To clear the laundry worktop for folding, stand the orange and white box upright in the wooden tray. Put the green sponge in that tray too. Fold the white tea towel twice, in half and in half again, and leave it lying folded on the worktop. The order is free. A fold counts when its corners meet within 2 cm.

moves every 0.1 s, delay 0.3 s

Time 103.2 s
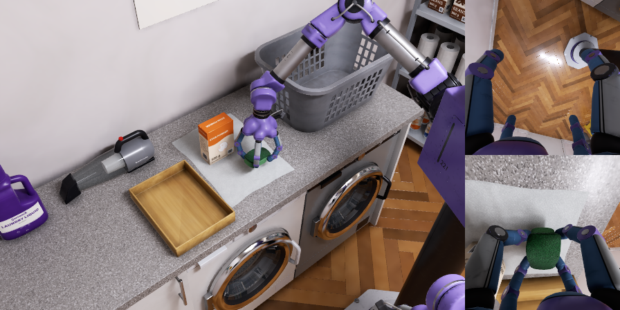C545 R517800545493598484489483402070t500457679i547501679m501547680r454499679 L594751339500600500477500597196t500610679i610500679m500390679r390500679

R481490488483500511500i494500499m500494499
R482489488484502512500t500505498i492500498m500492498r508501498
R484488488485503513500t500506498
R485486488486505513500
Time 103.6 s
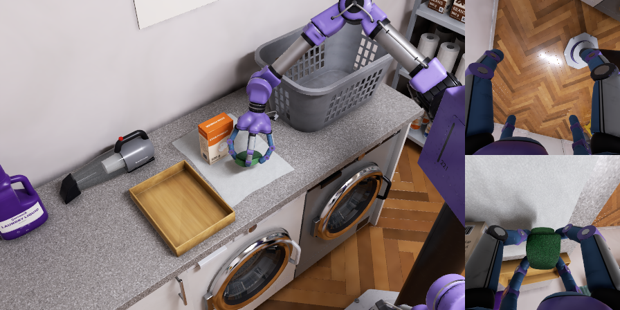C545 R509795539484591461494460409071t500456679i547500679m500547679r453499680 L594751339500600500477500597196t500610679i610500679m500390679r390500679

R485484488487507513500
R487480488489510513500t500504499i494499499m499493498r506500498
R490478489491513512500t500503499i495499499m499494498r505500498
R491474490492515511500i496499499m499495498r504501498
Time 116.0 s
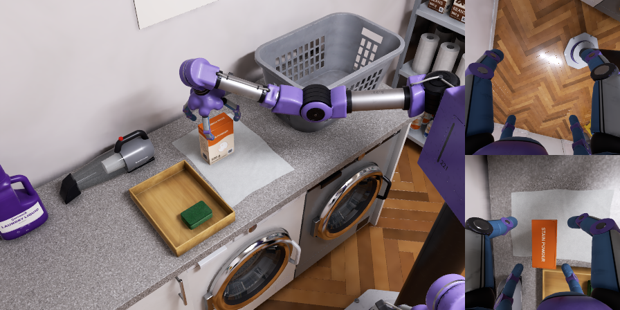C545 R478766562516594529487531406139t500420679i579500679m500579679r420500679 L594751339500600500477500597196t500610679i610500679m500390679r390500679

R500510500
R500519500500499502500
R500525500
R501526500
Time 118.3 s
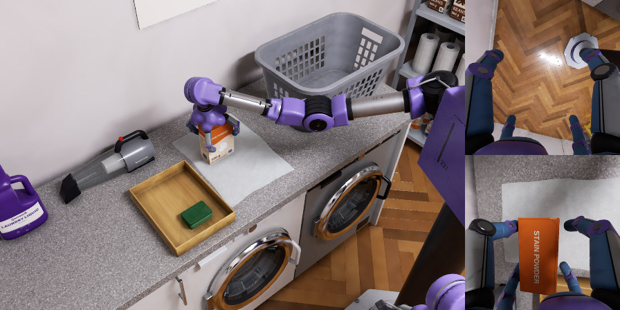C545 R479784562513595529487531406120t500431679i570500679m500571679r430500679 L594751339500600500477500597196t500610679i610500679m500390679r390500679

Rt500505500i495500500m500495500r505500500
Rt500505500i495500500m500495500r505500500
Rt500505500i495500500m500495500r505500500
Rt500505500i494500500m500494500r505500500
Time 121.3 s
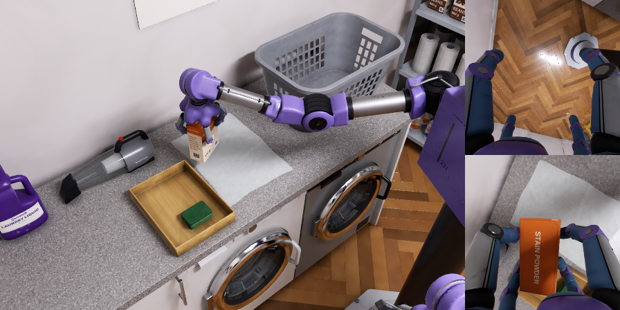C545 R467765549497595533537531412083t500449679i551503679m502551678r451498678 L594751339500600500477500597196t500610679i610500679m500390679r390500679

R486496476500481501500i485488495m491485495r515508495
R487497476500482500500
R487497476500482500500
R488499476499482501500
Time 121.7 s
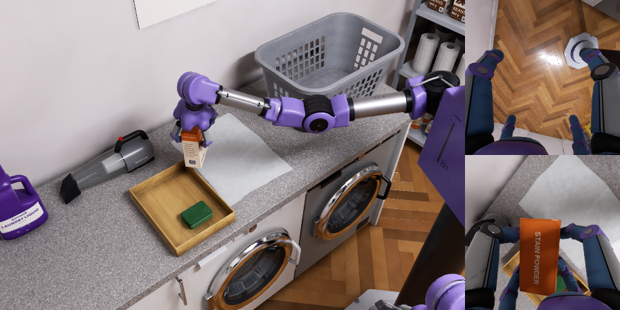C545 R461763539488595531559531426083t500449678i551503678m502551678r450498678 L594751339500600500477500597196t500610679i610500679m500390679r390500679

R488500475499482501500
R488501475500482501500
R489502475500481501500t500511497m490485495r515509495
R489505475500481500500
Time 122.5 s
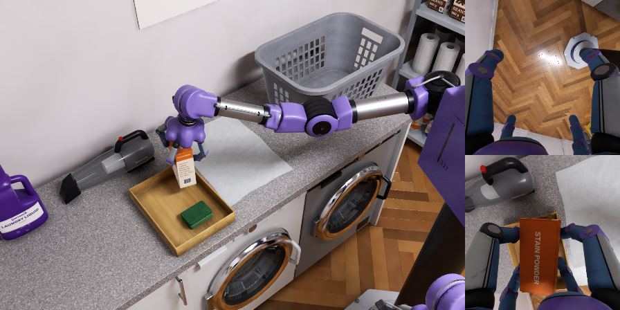C545 R450766518475595520589531467083t500449678i551502678m502551678r450498678 L594751339500600500477500597196t500610679i610500679m500390679r390500679

R495515493499495500500
R498507497
hold
hold
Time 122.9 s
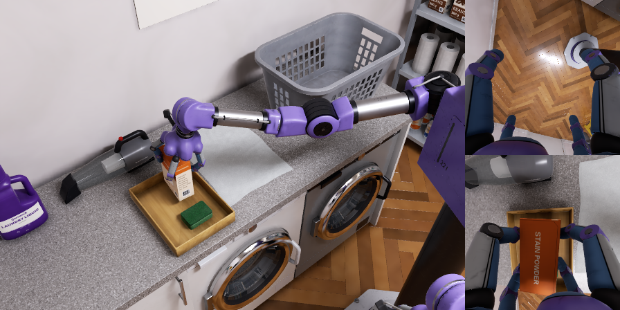C545 R446773511472595516594531483083t500449678i551502678m502551678r450498678 L594751339500600500477500597196t500610679i610500679m500390679r390500679

hold
hold
R500507500
R500515500
R500518500
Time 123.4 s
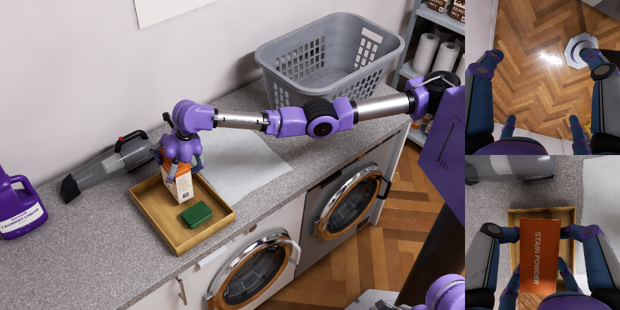C545 R446775510471595514594531484083t500449678i550502678m502551678r450498678 L594751339500600500477500597196t500610679i610500679m500390679r390500679

R500513500
R501506500
hold
hold
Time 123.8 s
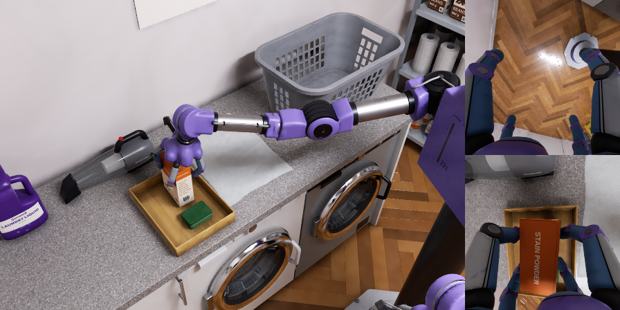C545 R446780510471595514594531484083t500449678i550502678m502551678r450498678 L594751339500600500477500597196t500610679i610500679m500390679r390500679

R500500500t500508498i489496497m492488497r511508497
Rt500503499i496497499m497496499r504503499
Rt500499500i501500500m500501500r499500500
Rt500497500i503499500m500503500r497500500
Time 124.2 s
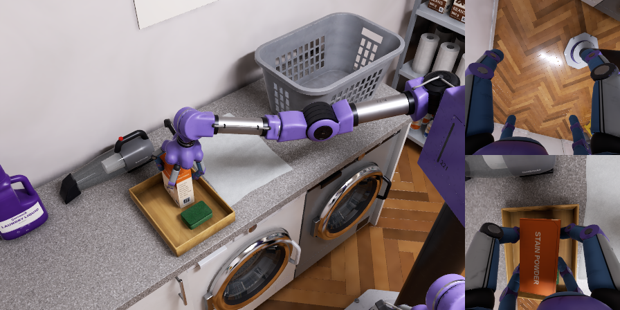C545 R446782510471595514594531484083t500449678i550502678m502551678r450498678 L594751339500600500477500597196t500610679i610500679m500390679r390500679

Rt500495500i505499500m499505500r495501500
Rt500483500i518497500m498518500r481503500
R500501500t500479500i519497500m498518500r477503500
Rt500484500i513498500m499512500
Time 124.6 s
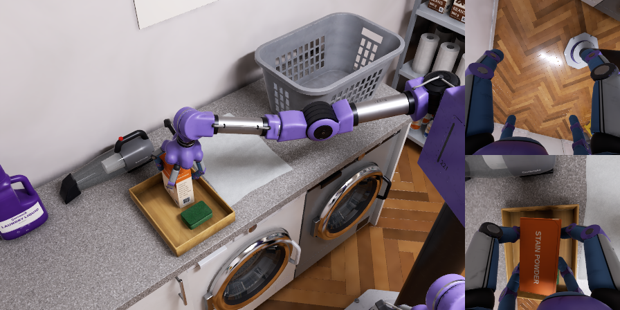C545 R446782510471595514594531484087t500447678i553504679m503553678r449497678 L594751339500600500477500597196t500610679i610500679m500390679r390500679

Rt500496500r494501500
Rt500503500r502500500
Rm499501500
hold
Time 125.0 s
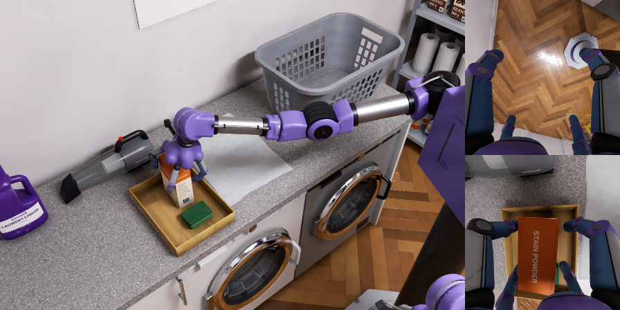C545 R446782510471595514594531484124t500426679i570500679m501570679r427500679 L594751339500600500477500597196t500610679i610500679m500390679r390500679

hold
R500487500
R501474500500500501500
R503463500499499502500
R507463501498499502500
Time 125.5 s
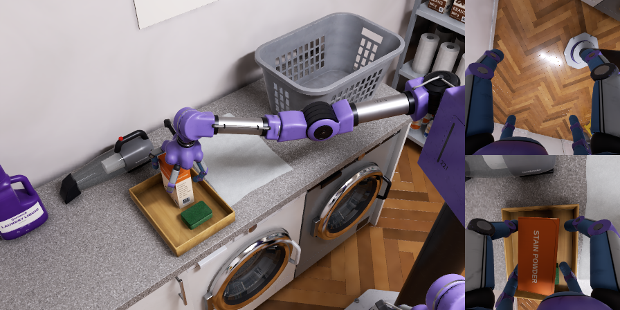C545 R446782510471595514594531484122t500429679i571500679m500571678r429500679 L594751339500600500477500597196t500610679i610500679m500390679r390500679

R515466505495498501500
R524472508493496500500
R532485512492494499500
R537498515493493498500
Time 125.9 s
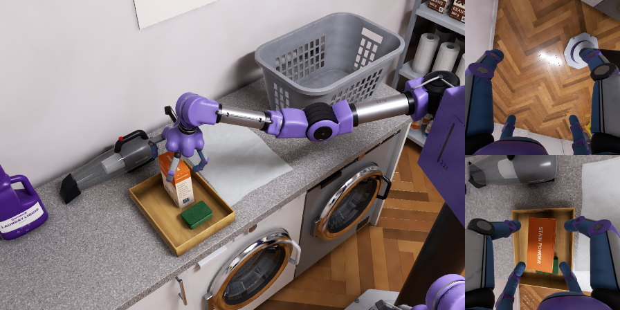C545 R448767510468594512593533484122t500429679i571500679m500571678r429500679 L594751339500600500477500597196t500610679i610500679m500390679r390500679

R541511517494492497500
R543518518495492496500
R545524518496492495500
R545527517497493495500
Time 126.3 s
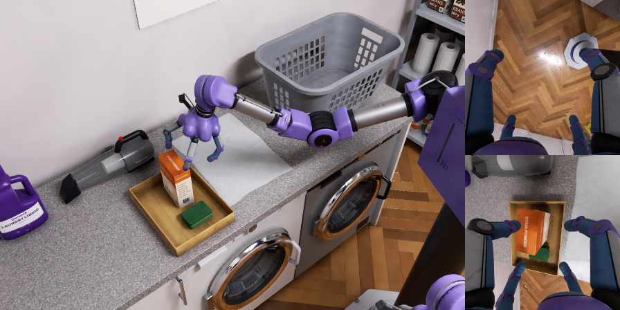C545 R462762515468595500594532489122t500429679i571500679m500571678r429500679 L594751339500600500477500597196t500610679i610500679m500390679r390500679

R545530515499493495500
R545531514500494495500
R545531513501494495500
R546530512502495495500
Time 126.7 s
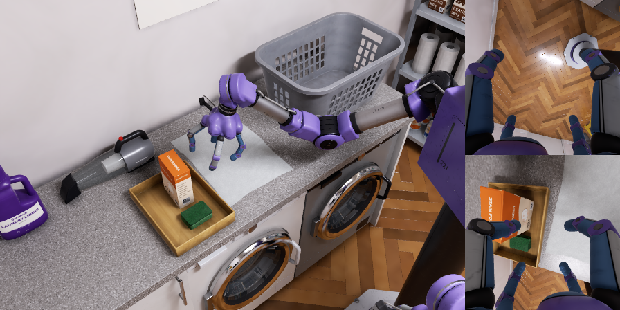C545 R481771522472596492596528498122t500429679i571500679m500571678r429500679 L594751339500600500477500597196t500610679i610500679m500390679r390500679

R546530511503495495500
R546530510503496495500
R545530510504496495500
R543528510504497494500
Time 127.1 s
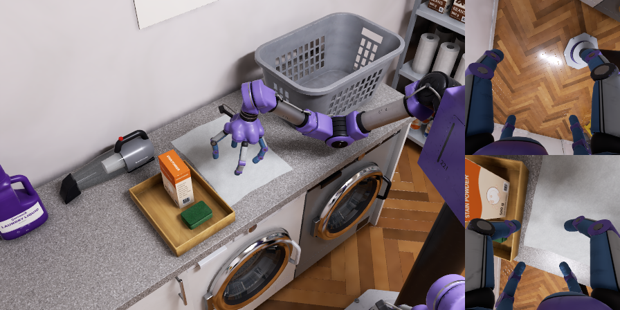C545 R498782527476597493597524506122t500429679i571500679m500571678r429500679 L594751339500600500477500597196t500610679i610500679m500390679r390500679

R535523508504498495500
R526518507503498496500
R515511504
R506505502
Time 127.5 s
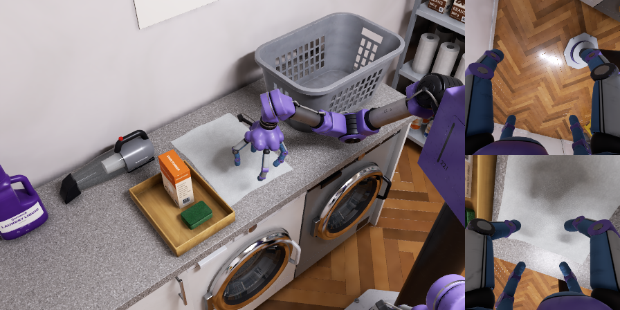C545 R517794530481598497597519513122t500429679i571500679m500571678r429500679 L594751339500600500477500597196t500610679i610500679m500390679r390500679

hold
hold
hold
Rt500510503i496500503m500496503r504500503
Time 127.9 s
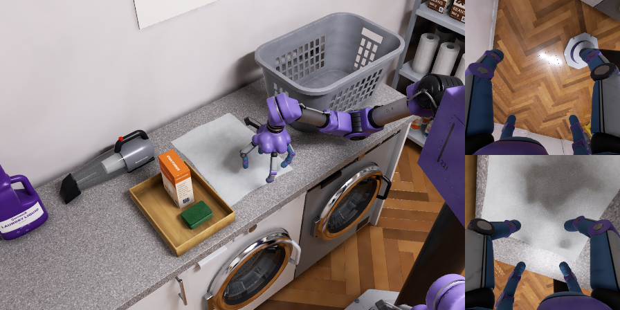C545 R524798532484599500598515515122t500429679i571500679m500571678r429500679 L594751339500600500477500597196t500610679i610500679m500390679r390500679

Rt500537506i488502507m500488507r513501507
Rt500563500i474503510m500474510r526503510
Rt500578483i467504508m499467508r533503508
Rt500563475i474503504
Rt500536480m500485501r515501500
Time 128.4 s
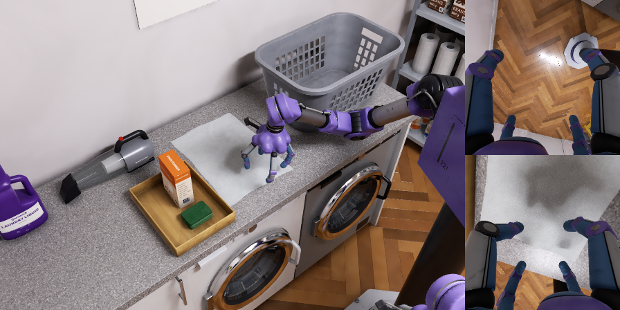C545 R524799532485599500598515515106t500442683i568501682m500568682r432500682 L594751339500600500477500597196t500610679i610500679m500390679r390500679

Rt500509494i491501499m500492499r508501499
Rt500499501i492500497m500491496r507500497
Rt500490508i490498486m500489485r511499486
Rt500485511i495496463m501490464r505497463
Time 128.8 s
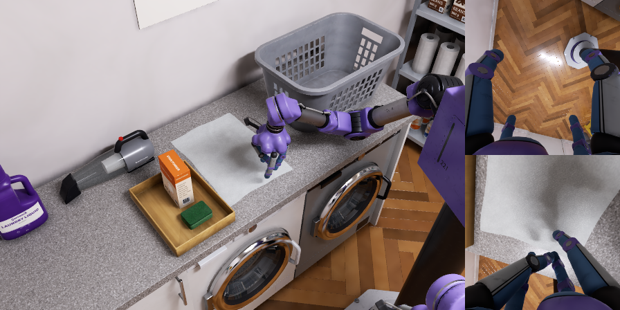C545 R524799532485599500598515515000t500524663i538505691m499538690r463503690 L594751339500600500477500597196t500610679i610500679m500390679r390500679

Rt500480513i506496449m501505450r495497449
Rt500480512i512497460m501505456r488498460
Rt500482510m501499472
Rt500493503m500505496
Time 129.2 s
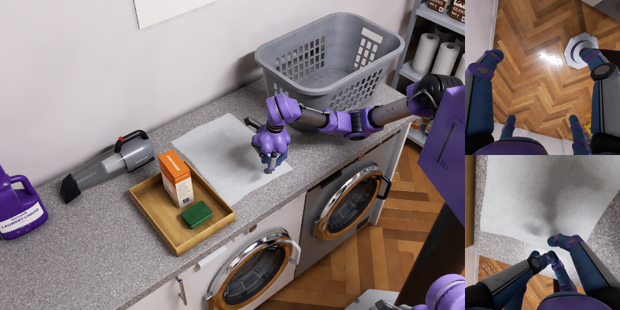C545 R524799532485599500598515515000t500521666i522503674m499529677r478502673 L594751339500600500477500597196t500610679i610500679m500390679r390500679

Ri502500497m500502496r498500498
Ri501500498
R500505500499500498500
R499512501498500495500
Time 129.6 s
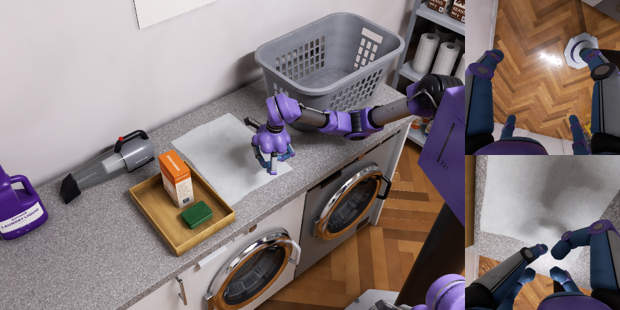C545 R524799532485599500598515515013t500502677i533500634m500534637r467500633 L594751339500600500477500597196t500610679i610500679m500390679r390500679

R499516501498500494500
R499516500497499494500
R500515500497499494500
R499515501497500494500
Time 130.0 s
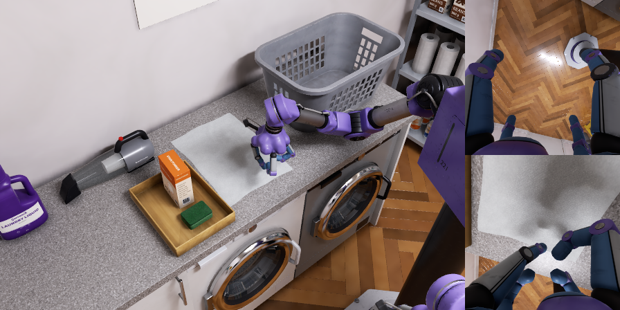C545 R524801533488599498598512515015t500500678i534500632m500534632r466500632 L594751339500600500477500597196t500610679i610500679m500390679r390500679

R499514500498500495500
R500512500
R500508500
R500503500500500500500
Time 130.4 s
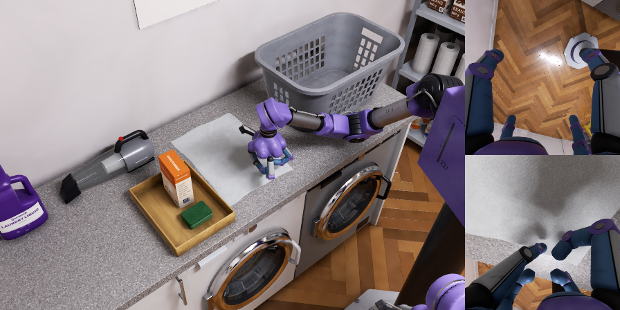C545 R524807532496600494599504515015t500500678i534500632m500534632r466500632 L594751339500600500477500597196t500610679i610500679m500390679r390500679

Rt500500501
hold
Rt500499501
R505501496
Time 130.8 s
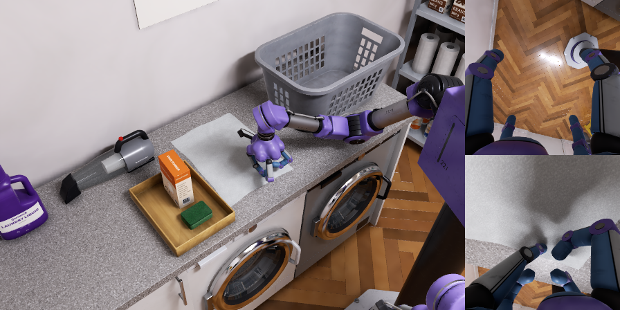C545 R524811532500600493599501515014t500501678i534500632m500534632r466500632 L594751339500600500477500597196t500610679i610500679m500390679r390500679

R511501491
R515501487499500501500t500498501
R516502487498500501500t500497501
R516502487
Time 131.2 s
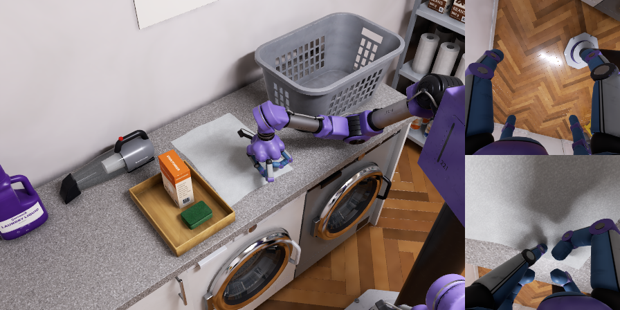C545 R524811532500600493599501515013t500502678i534500632m500534632r466500632 L594751339500600500477500597196t500610679i610500679m500390679r390500679

R516502486498500500500
R516502486498500500500
R516502487497500499500
R516502486497499499500
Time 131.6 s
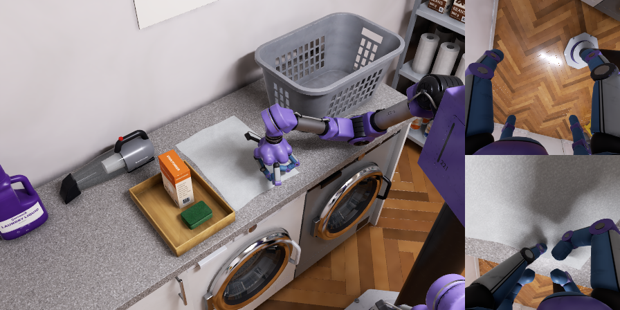C545 R531811527498600492599503515015t500500679i534500632m500534632r466500632 L594751339500600500477500597196t500610679i610500679m500390679r390500679

R516502486497499499500
R516502487497500499500t500499501
R514502489
R509502492498500499500
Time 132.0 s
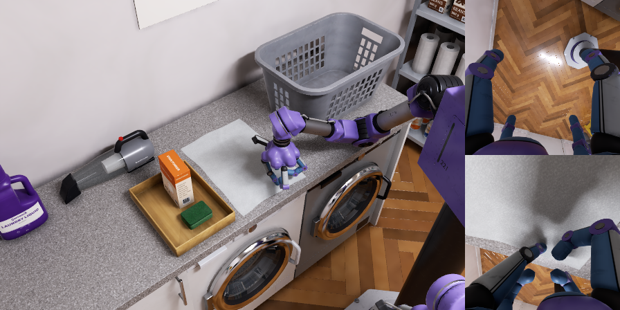C545 R537811521498599489599504515015t500499679i534500632m500534632r466500632 L594751339500600500477500597196t500610679i610500679m500390679r390500679

hold
R501502499
hold
Rt500499500
